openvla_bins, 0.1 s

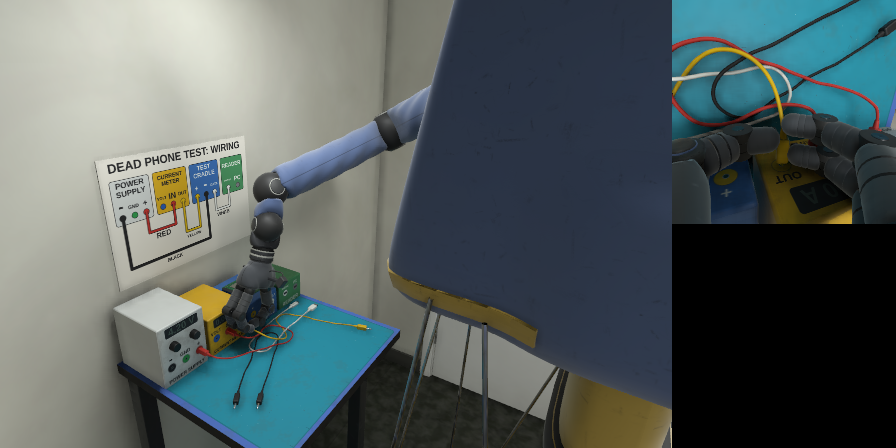R -222 264 1039, -20 98 4, -51 -7 -86, 4, tips 0 -15 159, 15 7 160, -15 14 160. Camera 660, 1 -93 -35

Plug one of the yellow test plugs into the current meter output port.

127 128 129 129 128 128 0 128 128 128 128 128 128 128 128 128
